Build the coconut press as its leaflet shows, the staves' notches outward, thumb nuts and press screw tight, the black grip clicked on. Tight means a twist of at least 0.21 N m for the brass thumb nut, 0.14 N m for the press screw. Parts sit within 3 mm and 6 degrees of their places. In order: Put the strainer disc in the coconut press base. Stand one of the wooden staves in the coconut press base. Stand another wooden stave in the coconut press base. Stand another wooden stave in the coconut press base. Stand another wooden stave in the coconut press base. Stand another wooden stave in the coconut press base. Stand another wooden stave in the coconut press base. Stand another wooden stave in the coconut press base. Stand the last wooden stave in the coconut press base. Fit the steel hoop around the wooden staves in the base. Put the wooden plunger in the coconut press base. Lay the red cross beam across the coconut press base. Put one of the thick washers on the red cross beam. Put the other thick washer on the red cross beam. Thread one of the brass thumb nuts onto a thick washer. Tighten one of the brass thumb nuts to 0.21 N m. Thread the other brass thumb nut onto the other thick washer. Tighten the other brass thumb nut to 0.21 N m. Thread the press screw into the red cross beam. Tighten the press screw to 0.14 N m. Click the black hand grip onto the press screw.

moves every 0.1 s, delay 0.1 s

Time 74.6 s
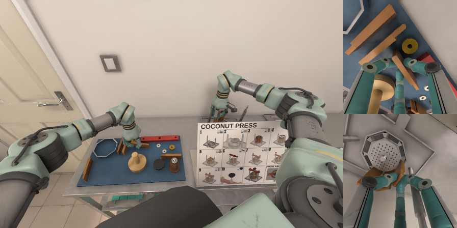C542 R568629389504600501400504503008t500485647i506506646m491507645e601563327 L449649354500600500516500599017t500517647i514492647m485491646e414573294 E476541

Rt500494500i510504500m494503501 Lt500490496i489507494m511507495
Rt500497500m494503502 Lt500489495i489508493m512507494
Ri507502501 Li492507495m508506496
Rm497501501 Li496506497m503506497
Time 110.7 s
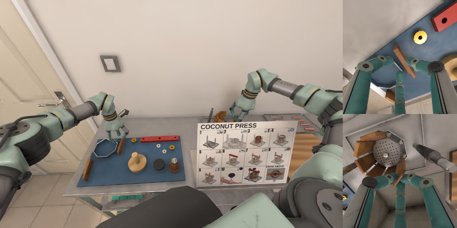C542 R591623378494600501567505426003t500487647i507505645m496505646e618556310 L428640360500600500600500496029t500523647i520489646m480489646e409563294 E476541

R500506498 L499505497
R500506498 L498505497
R499506498 L498505497
R499505498 L499505498
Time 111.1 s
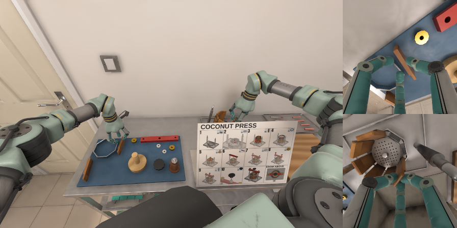C542 R591625378494600501567505426003t500487647i507505645m496505646e618557310 L427642360500600500600500496029t500523647i520489646m480489646e409565294 E476541

R499505498 L500505498
R499505498 L500505498
R500506499t500511494m508493494 L499505498
R500505499 L499505498
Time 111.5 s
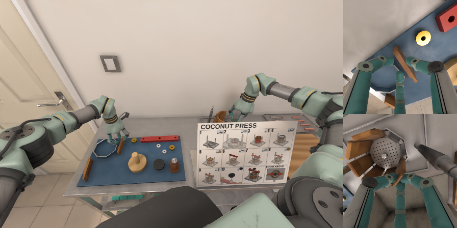C542 R591628378494600501567505426003t500487647i507505645m496505646e618558310 L427645360500600500600500496029t500523647i520489646m480489646e410566294 E476541

R499505499 L500505498
R499503498 L500505498
L500505498
R499499498
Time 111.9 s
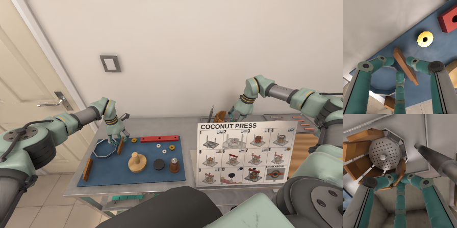C542 R591630378494600501567505426003t500487646i507505645m496505646e618558311 L427647360500600500600500496029t500523647i520489646m480489646e411568294 E476541

L500501498
hold
hold
hold
hold
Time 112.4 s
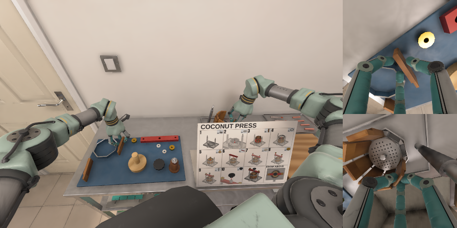C542 R591630378494600501567505426003t500487646i507505645m496505645e618558311 L427648360500600500600500496029t500523647i520489646m480489646e411568294 E476541

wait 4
Rt500505498i496497498m504496498 Lt500491500i493504500m507504500
Rt500499500i499500500m501500500 Lt500497499i498501499m502501499
Rt500499500i501501500m499501500 Lt500494497i493504497m507504497
Rt500498500i502501500m498501500 Lt500495500i496502500m504502500
Rt500497499i503502499m497502499 Lt500497501i498501501m502501501
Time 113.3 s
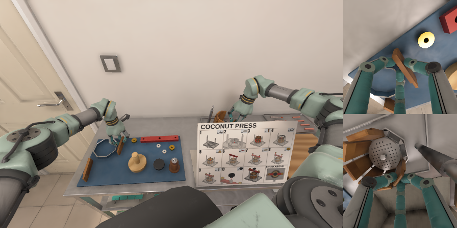C542 R591630378494600501567505426007t500485647i508506645m494506646e618558311 L427648360500600500600500496017t500517645i514492645m486492645e411568294 E476541

Rt500493500i506503500m490505500 Lt500503501i498501502m497498502
Ri507503501m489504500 Lt500501499i499502500m499500500
Rt500498500m492503501 Lt500494498i496503498m505504498
Rt500501500i504501501m496501501 Lt500489496i492505495m510507495
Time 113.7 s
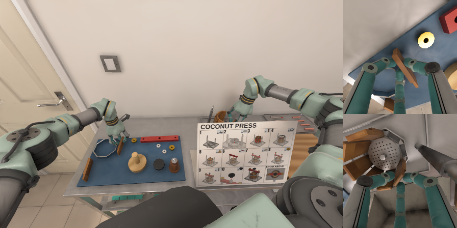C542 R591630378494600501567505426023t500478647i515509646m484510646e617558311 L427648360500600500600500496015t500517646i512492646m486491646e411568294 E476541

Lt500488495i489507493m512508493
R499490498 L500490497501497499500i491508494m509507495
R499476498499501501500m499500500 L500477497501491497500t500489495i496507496m504506497
R491460497498502504500 L502458498502482493500i498507498
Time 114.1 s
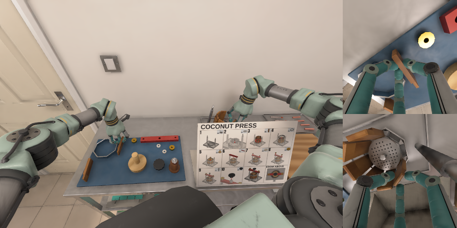C542 R591629377494600500567505426024t500480647i517510646m483510647e618558310 L427647360500600500600500498007t500515646i507493644m493493644e409567293 E476541

R479449496496504507500e496487507 L506442498502473489500m502506498
R462449493495506510500e491487510 L513435497502466486500e477475490
R447455492493507512500 L522438496501462484500i499508498m502507498
R437465490492507513500 L529449496499460482500
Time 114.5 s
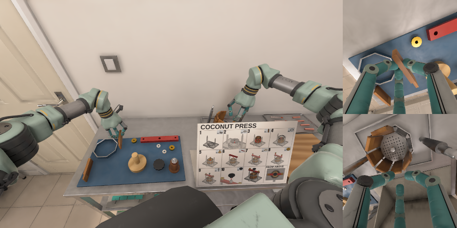C542 R583613377485599497562507422024t500480647i517510646m482510647e616554312 L431628360512599505595487530007t500515646i507493644m493493644e400558290 E476541

R432470491492507514500i501501500 L535457497497460481500i495506496m506506496
R431473492491507514500 L538465497495460480500
R432475491491507514500 L542471497494461480500
R433475491491506514500 L545476496492461479500
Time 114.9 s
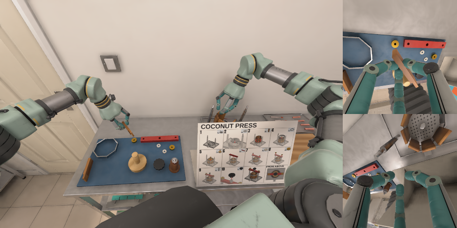C542 R559602374468594489554509416025t500480647i518510646m482510647e611553319 L444613360530595512565471570007t500515647i507493644m493493644e397557287 E476541

R434475491491506513500 L547479496490462478500
R434475491490506513500 L548481496488463478500
R433474491490507513500 L549482496487464477500
R432474490490507513500 L550481497485465476500
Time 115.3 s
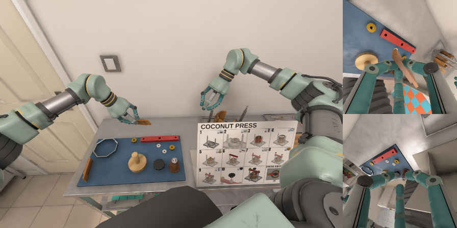C542 R536594372453586482547507412025t500480647i518510646m482510647e603553326 L461606359546587518519470593007t500515647i507493644m493493644e398562288 E476541

R431473489489506513500 L550482497484466475500
R435474489490505512500e470503521 L546483498484469477500
R442476490491505511500e471502518 L539486497485474480500e516524505
R457481493493504508500 L527489497489482485500
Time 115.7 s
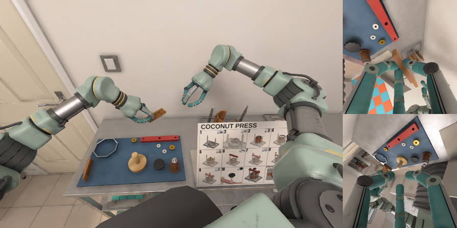C542 R512585368440576475539502408025t500480647i518510646m482510647e594554332 L478600359561576524475489596007t500515647i507493644m493493644e401570289 E476541

R476489495496502505500 L515494497494490491500
hold
hold
R500498498
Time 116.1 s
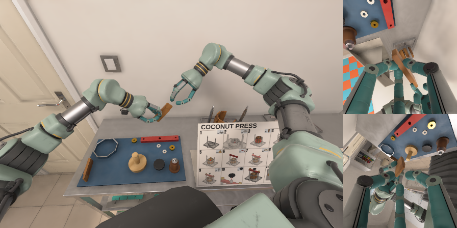C542 R504582367435571474537499407025t500480647i518510646m482510647e591555334 L484598359565571526462500593007t500515647i507493644m493493644e403574289 E476541

hold
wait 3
L499499498
hold
hold
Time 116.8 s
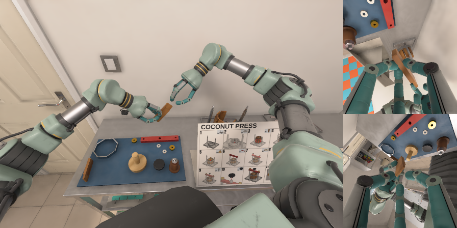C542 R504582367435571474537500407025t500480647i518510646m482510647e591555334 L483598359565571526463500593007t500515647i507493644m493493644e403574289 E476541

R494506495497503500500
R488513491494506500500
R484518489494506500500
R484517490
R489511493
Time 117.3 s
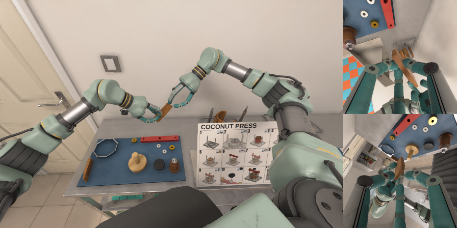C542 R500586365433569473532494405025t500480647i518510646m482510647e590559334 L483598358565571526463500593007t500515647i507493644m493493644e403574289 E476541

hold
hold
hold
hold
hold
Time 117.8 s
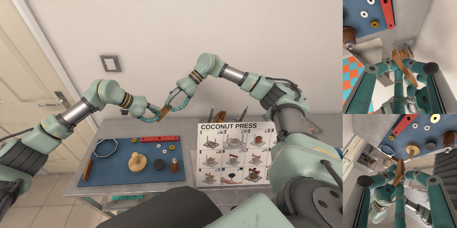C542 R498589364433569473531494405025t500480647i518510646m482510647e590559334 L483598359565571526463500593007t500515647i507493644m493493644e403574289 E476541

Rt500505500i496498500m504497500
hold
Rt500505500m504497500
Rt500505500i496498500m505498500
Rt500505500i496498500m505498500
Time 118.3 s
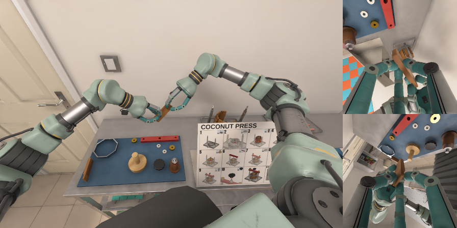C542 R498589364433569473531494405016t500485647i515509646m486508647e590559334 L483598359565571526463500593007t500515647i507493644m493493644e403574289 E476541

Rt500501500i496498500m505497500
Ri496497500m500499499
R499498498499500500500t500499499i496497500m499500499
Ri496497500
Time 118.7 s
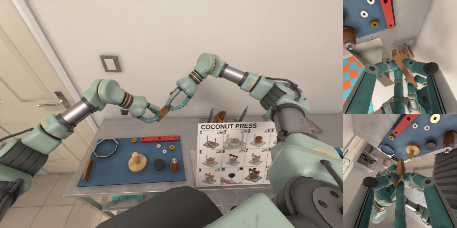C542 R498589364433569473531494405010t500486647i510507647m489507647e590559334 L483598358565571526463500593007t500515647i507493644m493493644e403574289 E476541

Ri495496499
Rt500502500i498498499m501499500
R500499499t500506497i495496496m505496497
Rt500510496i492494494m510494495
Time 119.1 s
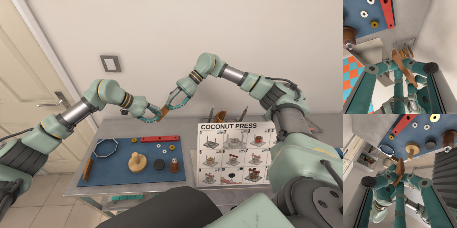C542 R498588364433569473532493405008t500485647i507505647m489507646e590559334 L483598359565571526463500593007t500515646i507493644m493493644e403574289 E476541

Rt500511495i490492493m511494494
Ri492492494m508494495 Lt500495498i498503498m503503498
Rt500510495m506494496 L498498498t500501500i500501500m501500500
R499498498 Lt500501500i501499500m499499500
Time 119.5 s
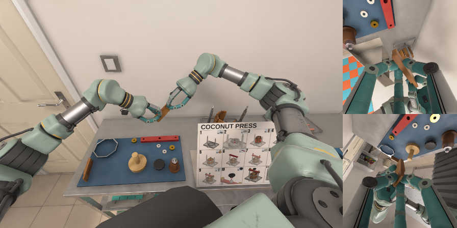C542 R498589365433569473532493405004t500487646i506505645m493505645e590560334 L484598359565571526463500593008t500515647i507492644m493492644e403574289 E476541

L497497498t500502500i503499500m497499500
R505494500501500500500 L493493496500501500500t500503500i504498500m496498500
R515486503502499500500 L484485492501502501500t500506500i508497501m492497501
R532484508506496498500i493491494 L469488485504507506500i508497502m492497502
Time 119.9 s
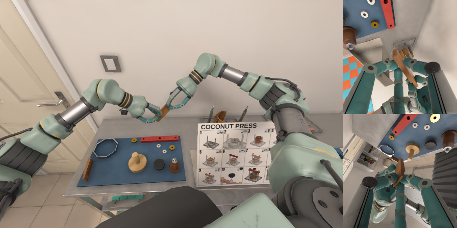C542 R499588365433569473532494405003t500487646i505505645m493505645e591559334 L482597358565571526463500593015t500519647i510491644m490491644e401573288 E476541

R550488512513490495500 L454502478510516514500i507498502m493498502
R563495514519484493500 L442519473514525521500i505499501m495499501
R569499515522480492500i490493494m508494495 L438530471516531525500i503500501
R570501514522478491500 L437532472514533525500i502500501
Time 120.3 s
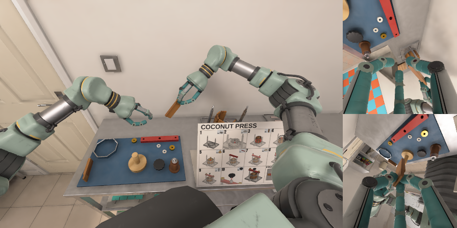C542 R520585370442578477546509412003t500487646i505505645m493505644e598553330 L463601350556580522489481598028t500523647i518488646m481488646e389567281 E476541

R571503514521477490500 L436532472513535525500
R571504514520477489500 L436530473511536524500
R571505515519476488500 L436530473510537524500
R571504516518475488500 L437530473508537523500
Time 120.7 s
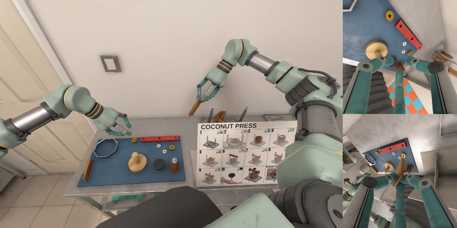C542 R542587375455588483567521428003t500487646i505505645m493505645e604549324 L443611342540590516531470590029t500523647i520488647m481488646e380562273 E476541

R570503517517475488500 L436531471506538522500
R569503517515474487500 L437532470504539521500
R569503517514474486500 L437532470502540520500
R569503516513473486500 L438532471500540519500
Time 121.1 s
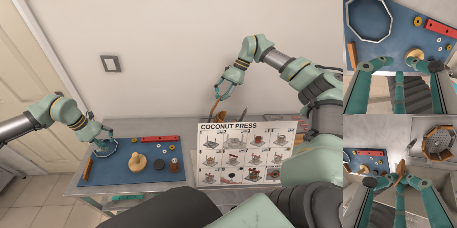C542 R567589382472596490587521456003t500487646i505505645m493505645e608545321 L421623333521597509574478564030t500523647i520488647m481488646e373559265 E476541

R570503515512473486500 L438531471498540519500
R563513513510476487500 L446530475497535516500
R549530509508481488500 L462531481497525511500
R531549504505487492500 L479526489498513506500
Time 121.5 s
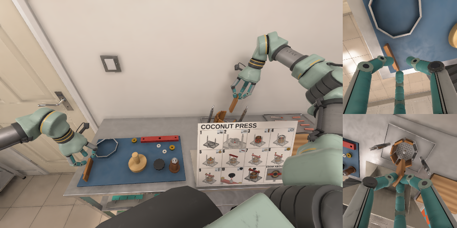C542 R591592387489599497599510487003t500487646i505505645m493505645e610545319 L400634324503600501597497524030t500523647i520488647m481488646e370557260 E476541

R514562501503493495500 L491516495499505502500
R503562499
R497554498 L500500499
R497538498
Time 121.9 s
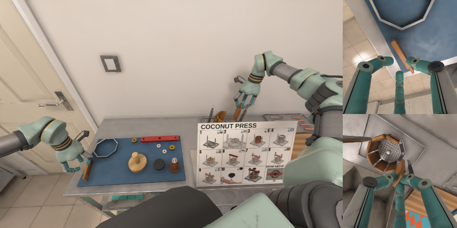C542 R597613388496600500600504496003t500487646i505505645m493505645e611553318 L396640322500600500599500517030t500523647i520488647m481488646e370559260 E476541

R498519498
hold
R499499498
hold
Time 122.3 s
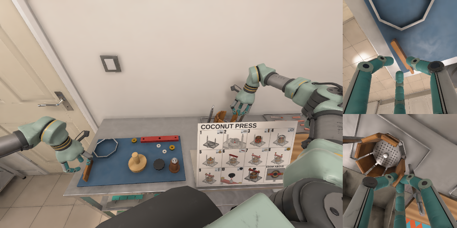C542 R596621388496600500600504496003t500487646i505505645m493505645e611555318 L396640322500600500599500517030t500523647i520488647m481488646e370559260 E476541

hold
Ri491492493
hold
R499497499 L500499499
hold
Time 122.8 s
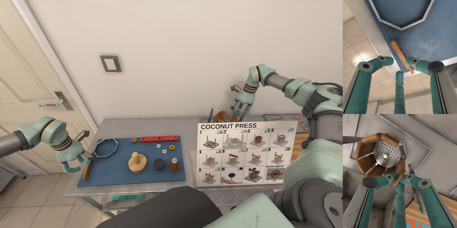C542 R596621388495600500600505496003t500487646i505505645m493505644e611555318 L396640322500600500599500517030t500523647i520488647m481488646e370559260 E476541

hold
hold
R500498498
R501499497500499501500 L500499499502502502500
R502501496501499502500 L501500499505504503500
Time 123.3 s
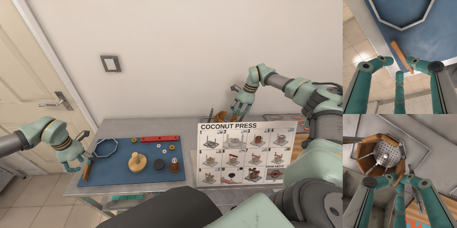C542 R596621388495600500600505496003t500487646i505505645m493505644e612555318 L396640322499600500599501517030t500523647i520488647m481488646e370559260 E476541

R503503495501499502500 L501500498506506504500
R503504496 L501501497507506504500
R501504497 L500501497506506505500
R500505498500500501500 L500501498507506505500
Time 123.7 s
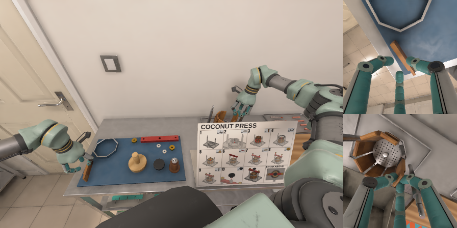C542 R597623387493600501600507497003t500487646i505505645m493505644e613555317 L396641323494599509599506509030t500523647i520488647m481488646e368559258 E476541

R499505499 L500501498506506505500
R499505499 L501501498506506505500
R499505499i492491494 L501501498506506505500
R500505498 L500500498506506505500
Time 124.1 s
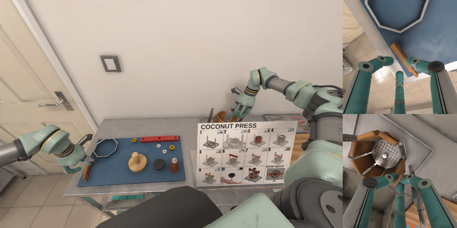C542 R597625388493600501600507497003t500487646i505505645m493505644e612556317 L397641323489598517599511502030t500523647i520488647m481488646e368559257 E476541

R500505498 L500500498506506505500
R500504499 L500501498506506505500
R499504499 L501501498506505505500
R499505499 L500501498506505506500
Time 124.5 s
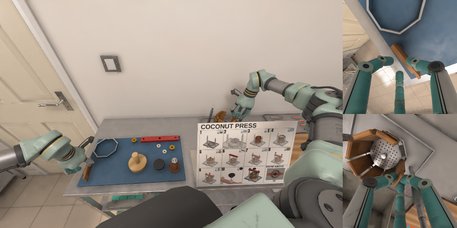C542 R597627388493600501600507497003t500487646i505505645m493505644e612557318 L396642323485596524599516497030t500523647i520488647m481488646e367560255 E476541

R499505498 L501501498506506506500
R500505498 L500501498506506506500
L500501498506506506500
L500501498506505506500
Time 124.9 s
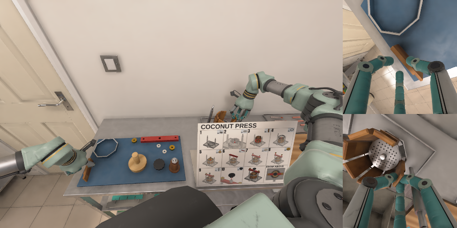C542 R598630388493600501600507497003t500487646i505505645m493505644e612558318 L397643323480593532597524492030t500523647i520488647m481488646e366560254 E476541

L500501498506505506500
L501501498505505506500
L500501498505505506500
L501501499505505506500
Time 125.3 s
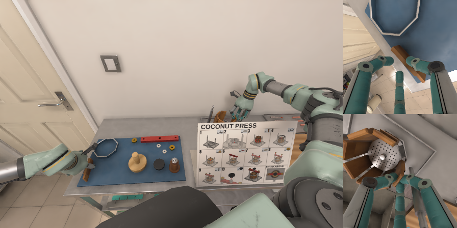C542 R598630388493600501600507497003t500487646i505505645m493505644e612558318 L397643323475589539594532487030t500523647i520488647m481488646e366561254 E476541

L502502499505505506500e504492509
L502502498505505507500e508478518
Re497497504 L501500498504504505500e513467524
L500499498503503504500e516463526
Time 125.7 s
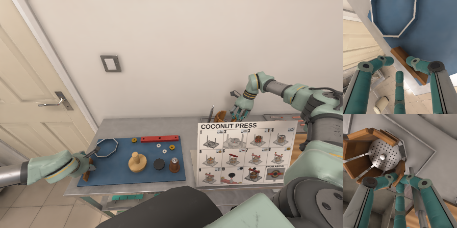C542 R598629388493600501600507497003t500487646i505505645m493505644e612557318 L397643323471584546591539484030t500523647i520488647m481488646e368555258 E476541

R499498499 L501499499e523459531
L499499499501501502500e528457534
L498499499e526468528
L497497499499501501500e515481515
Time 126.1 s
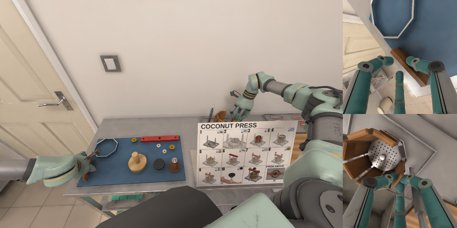C542 R597629388493600501600507497003t500487646i505505645m493505644e612557318 L397644323470582548589542483030t500523647i520488647m481488646e376542268 E476541

L499499499499500501500
hold
hold
hold
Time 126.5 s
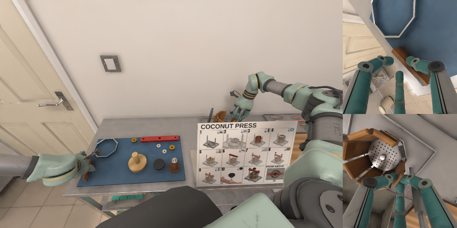C542 R597630388493600501600507497003t500487646i505505645m493505644e612557318 L397644323470583547589543483030t500523647i520488647m481488646e378540270 E476541

hold
L499493499497497495500e495498493
L498489499493493490500e490496486
L497488500489488485500e486499482
L498491500487486483500e487505484
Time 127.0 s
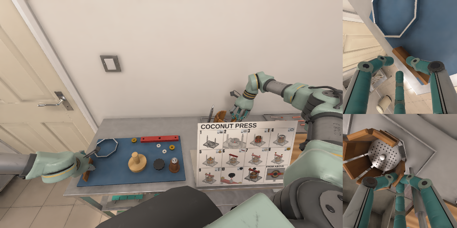C542 R597629388493600501600507497003t500487646i505505645m493505644e612557318 L396641323474588539593533487030t500523647i520488647m481488646e375539266 E476541

L499493500486485482500e489512488
L499495500485485483500e490517490
L498495499484484484500e494521496
L498496499484484485500e498520501
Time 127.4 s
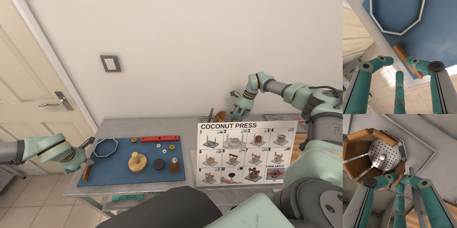C542 R597630388493600501600507497003t500487646i505505645m493505644e612557318 L396640323486597522599515498030t500523647i520488647m481488646e371544262 E476541

L499500499485485487500
L499506499487487489500
L500513499491492493500
L500517498
